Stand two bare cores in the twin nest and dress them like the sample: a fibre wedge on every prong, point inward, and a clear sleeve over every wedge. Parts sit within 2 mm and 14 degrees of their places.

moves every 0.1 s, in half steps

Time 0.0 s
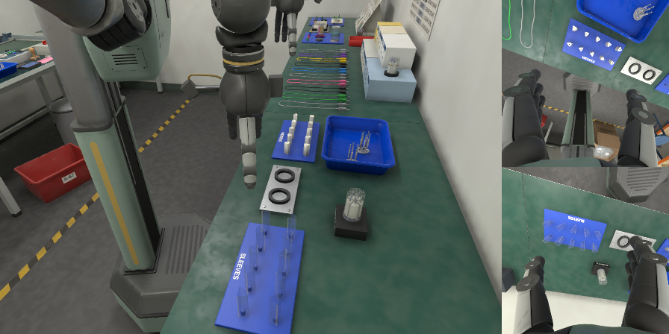C536 R498576366499600500494500600126t500425645i523574647m500574647r477574647e426494352 L528565494500600500506500400126t500576645i523426647m500426647r477426647e494487559

R498498502 L498498502
B500496496
B501486486
B502474472
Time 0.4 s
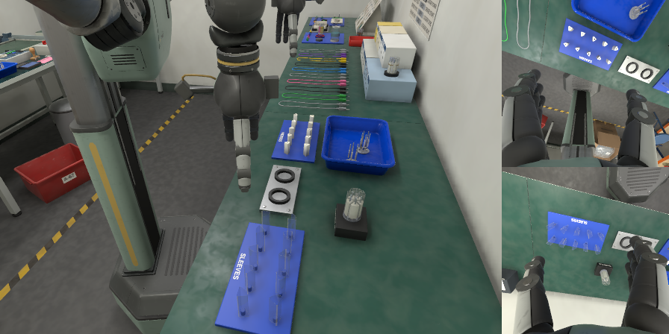C536 R495576361499600500497500600126t500425645i523574647m500574647r477574647e424494350 L529565489500600499504499400126t500576645i523426647m500426647r477426647e495487555

B502462459
B502452450
B502448446
B502448446
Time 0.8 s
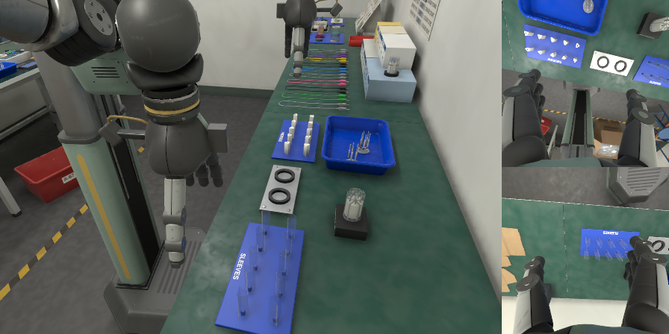C536 R479577330499600501510499599126t500425645i523574647m500574647r477574647e405494329 L530565452500600500490500400126t500576645i523426647m500426647r477426647e505487522

B501452449
B501458455
B501469466
B501480478
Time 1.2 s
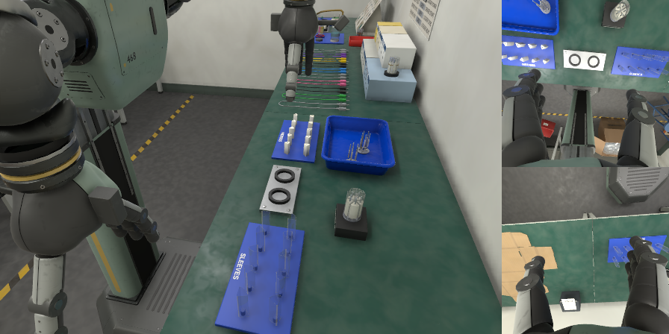C536 R458577304499600501523499597126t500425645i523574647m500574647r477574647e385494313 L525564418500600500477500403126t500576645i523426647m500426647r477426647e510487491

hold
hold
hold
hold
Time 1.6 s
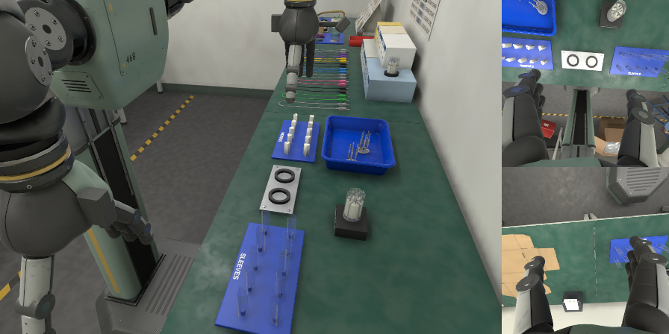C536 R456576303499600500525500597126t500425645i523574647m500574647r477574647e383494311 L525565416500600499476499403126t500576645i523426647m500426647r477426647e511487488

hold
hold
hold
hold
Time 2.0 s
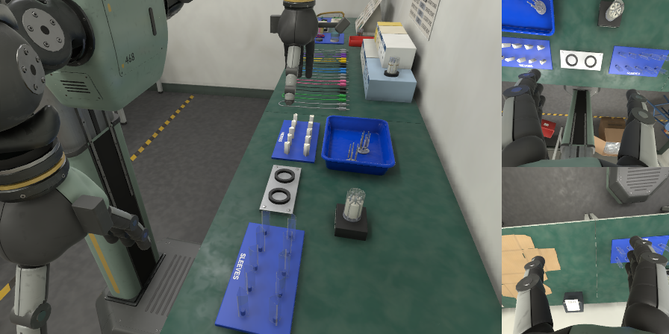C536 R456577301499600501525499597126t500425645i523574647m500574647r477574647e383494311 L524565414500600500476500403126t500576645i523426647m500426647r477426647e511487487

hold
hold
hold
hold
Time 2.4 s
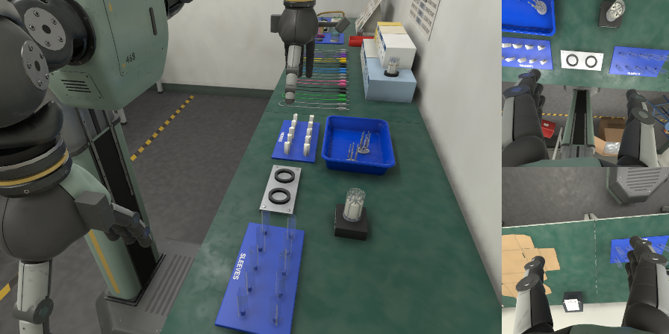C536 R456576302499600501525499597126t500425645i523574647m500574647r477574647e383494311 L524565415500600500476500403126t500576645i523426647m500426647r477426647e511487487

hold
hold
hold
hold
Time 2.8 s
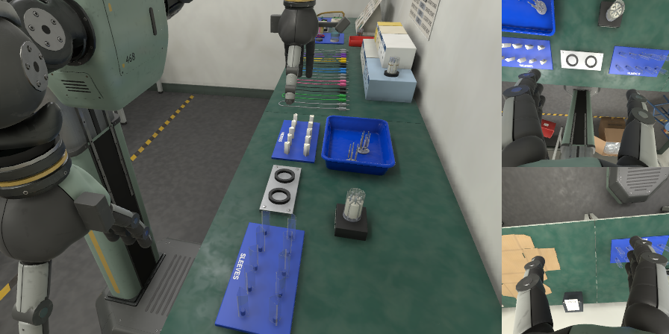C536 R456576302499600501525499597126t500425645i523574647m500574647r477574647e383494311 L524565415500600500476500403126t500576645i523426647m500426647r477426647e511487487

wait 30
Li500498499r500498499
Li500491496r500491496
Li500483491r500483491
Li500481489r500481489
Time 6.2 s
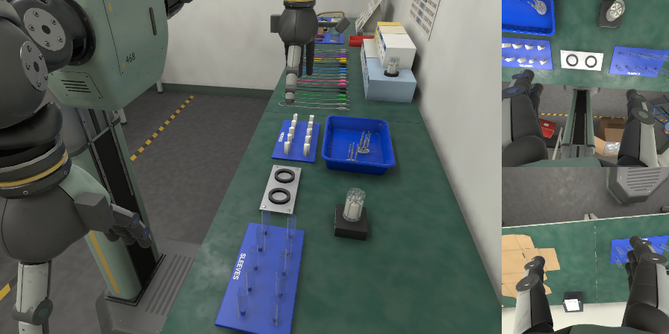C536 R456576302499600501525499597126t500425645i523574647m500574647r477574647e383494311 L524565415500600500476500403126t500576645i523415641m500426647r477415641e511487487

Li500480487r500480487
Li500486490r500486490
hold
hold
Li500498498r500498498
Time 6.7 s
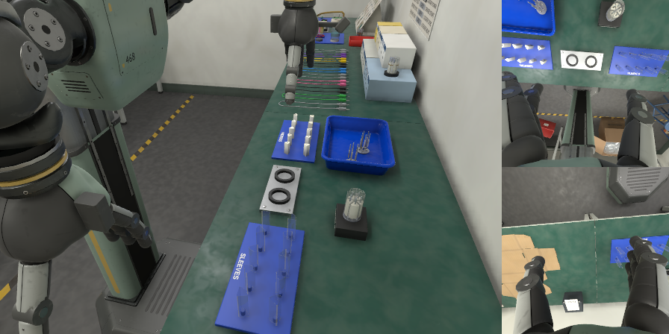C536 R456576302499600501525499597126t500425645i523574647m500574647r477574647e383494311 L524565415500600500476500403126t500576645i523400631m500426647r477400631e511487487

L506504508t500496500i500498498m500504500r500498498
L519514519t500493500m500507500e498494508
L537524531t500490500m500510500e493484516
L551534540t500490500m500510500e489480518
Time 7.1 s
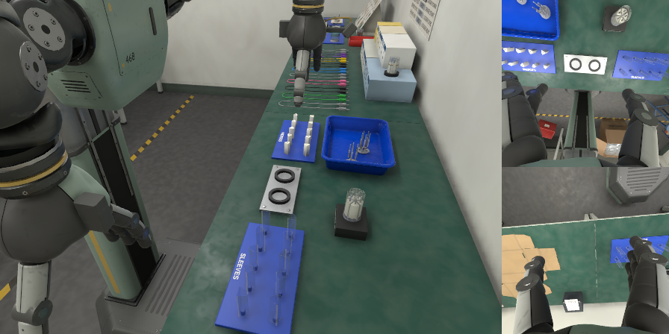C536 R456576302499600501525499597126t500425645i523574647m500574647r477574647e383494311 L529568418500600500476500403118t500569645i523400632m500433647r477400632e510486490

L558538546t500491500m500510500e495490518
L562538550t500492500m500511500
L562538550t500494500m500511500
L562540552t500494500m500511500
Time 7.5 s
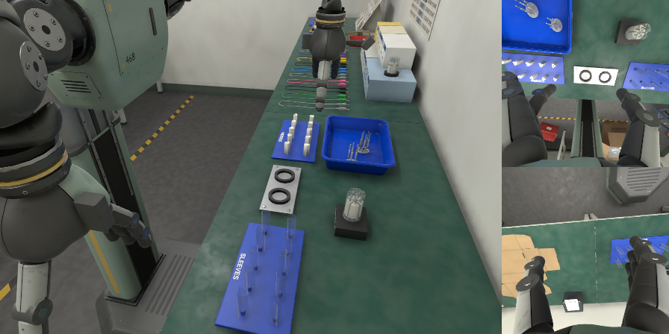C536 R456576302499600501525499597126t500425645i523574647m500574647r477574647e383494311 L544578429499600500475500403093t500559646i523400632m500448647r477400632e511487495

L560540550t500494499m500511500
L558540546t500493499m500511500
L558538548t500492499m500511500
L556536550t500491500m500510500
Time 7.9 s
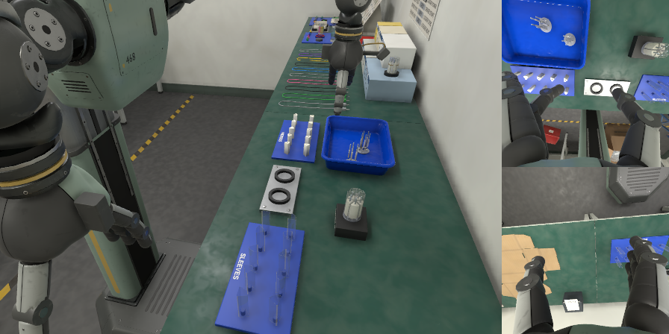C536 R456576302499600501525499597126t500425645i523574647m500574647r477574647e383494311 L557586440499600500476500403073t500551645i523400632m500460647r477400632e514492499

L558536550t500491500m500505500
L562538550t500491500m500504500
L556534544500498498500t500491500
L543526534t500491500
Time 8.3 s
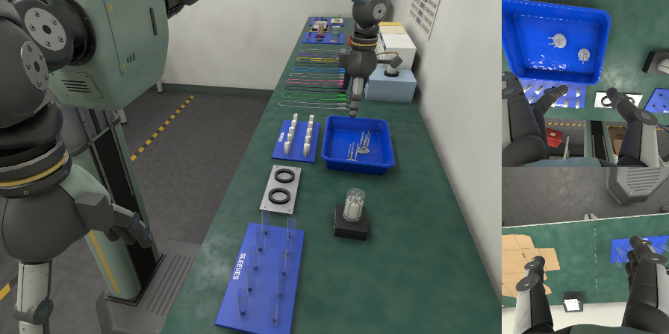C536 R456576302499600501525499597126t500425645i523574647m500574647r477574647e383494311 L570594449500600500476500403059t500542645i523400632m500465647r477400632e517498500

L525514521t500497500m500507499
Lt500489498i500500499m500520495r500500499
Lt500498500i500497497m500499500r500497497
Lt500498500
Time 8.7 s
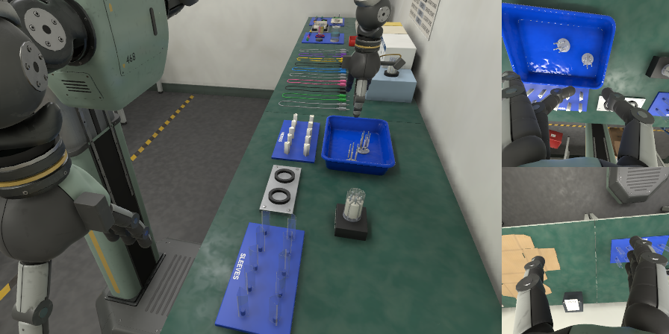C536 R456576302499600501525499597126t500425645i523574647m500574647r477574647e383494311 L572596451500600500476500403040t500535644i523402633m500477645r477402633e518500500

Li500496496r500496496
hold
Li500496496r500496496
L498498504i500496496r500496496
Li500496496r500496496
hold
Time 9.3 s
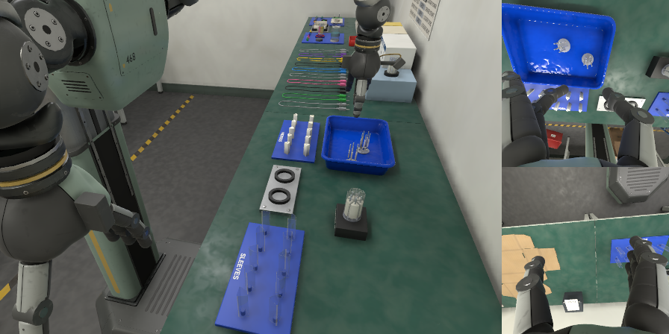C536 R456576302499600501525499597126t500425645i523574647m500574647r477574647e383494311 L572596451500600500476500403052t500536645i523402633m500466647r477402633e518500500

hold
L500512500500502500500t500497500i500495496m500504500r500495496
L502528498t500495500m500505500e512532492
L504548496500504500500m500505500
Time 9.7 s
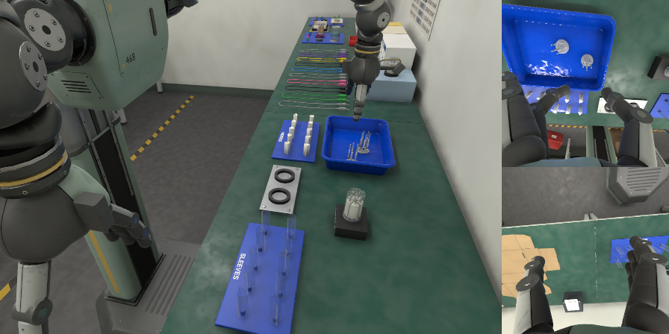C536 R456576302499600501525499597126t500425645i523574647m500574647r477574647e383494311 L572599450500600500475500403048t500534645i523400632m500468647r477400632e519502500

L508560498500504500500t500495500m500505500
L510564498500506500500t500495500m500505500
L510560498498506500500i500499499m500505499r500499499e515554485
L508548500t500488497i500501501m500517495r500501501e514554492
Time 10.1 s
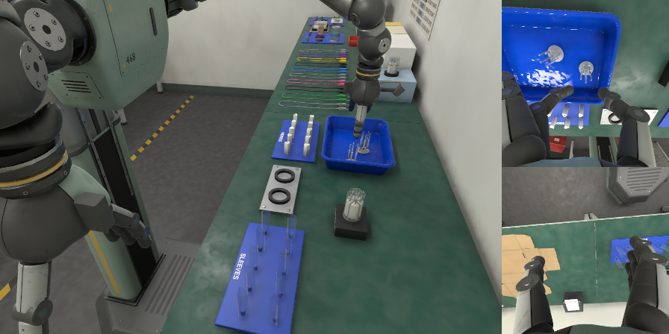C536 R456576302499600501525499597126t500425645i523574647m500574647r477574647e383494311 L575614449499600500471499404036t500529645i523399630m500475646r477399630e522512497

L506532500500502500500t500498500i500499499m500501500r500499499
L502516500500502498500i500498498m500497501r500498498
Li500498498r500498498
Li500498498r500498498
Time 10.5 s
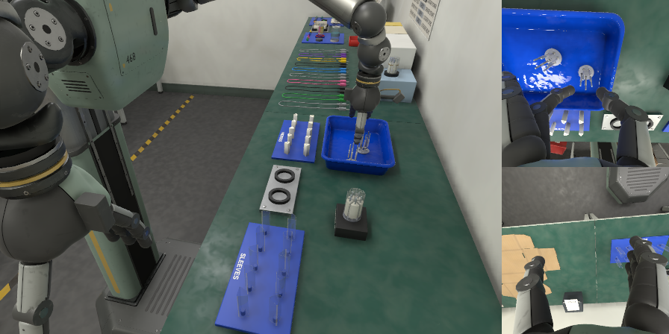C536 R456576302499600501525499597126t500425645i523574647m500574647r477574647e383494311 L576617449500600500470500405033t500527645i523399631m500475646r477399631e523517496

hold
hold
L496500502500494500500
L494502502500486500500
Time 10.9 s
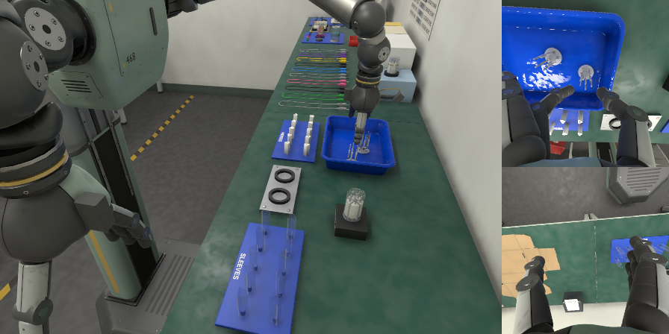C536 R456576302499600501525499597126t500425645i523574647m500574647r477574647e383494311 L575617449500600500473500404034t500527645i523399631m500475646r477399631e523517496

L492506500500476500500
L492508500500468500500
L492510500500466500500
L494510502500468500500
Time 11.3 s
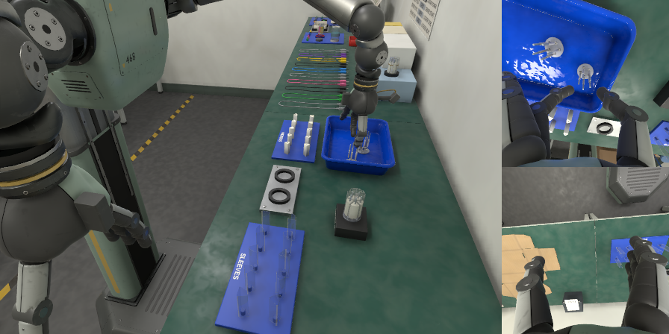C536 R456576302499600501525499597126t500425645i523574647m500574647r477574647e383494311 L574619449500600500496500400034t500527645i523399631m500475646r477399631e523519497

L496510502500466500500
L494508502500466500500
L492508502500468500500
L492508500498470500500
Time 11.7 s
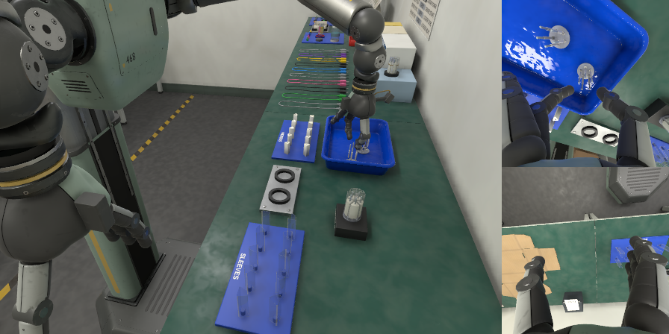C536 R456576302499600501525499597126t500425645i523574647m500574647r477574647e383494311 L573621449500600500521500402034t500527645i523399631m500475646r477399631e524522498

L494512500498476500500
L494514502500484500500
L496516502
L498516502500498500500
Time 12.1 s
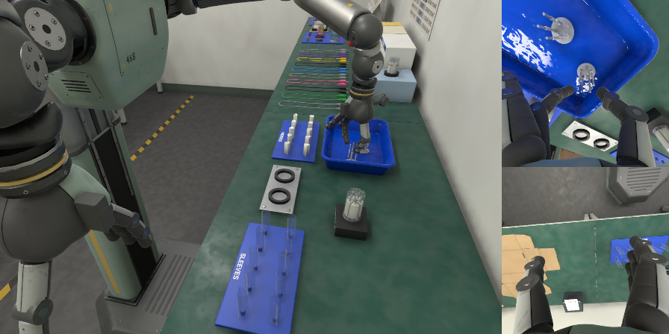C536 R456576302499600501525499597126t500425645i523574647m500574647r477574647e383494311 L572625449500600500531500405034t500527645i523399631m500475646r477399631e524525498

L498514502
L500510500
L500504500
L498500502
